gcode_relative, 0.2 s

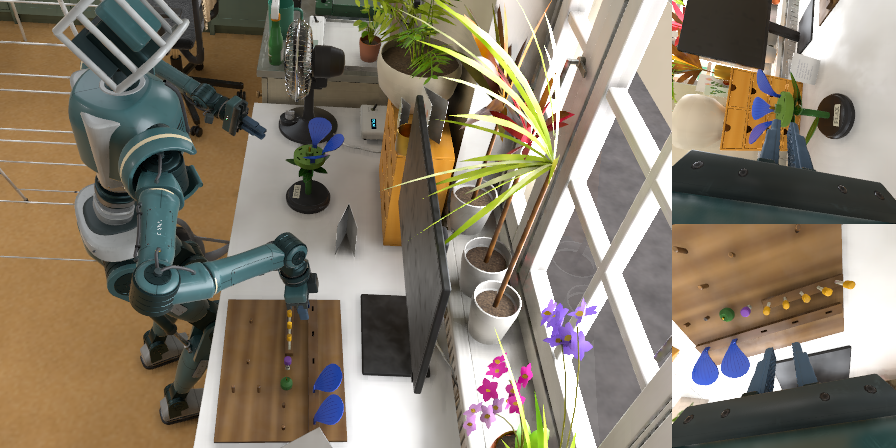R 269 -497 895, 15 -8 -98, 47 88 0, 24. L 402 109 946, 55 -80 -24, -14 20 -97, 11. Base. Camera -127 -1315 2111, 35 61 -71, 89 -44 6

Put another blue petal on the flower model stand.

T1 G91 G1 X-14.8 Y-38.6 Z-12.4 A0.3 B-0.1 C1.8 S23.9
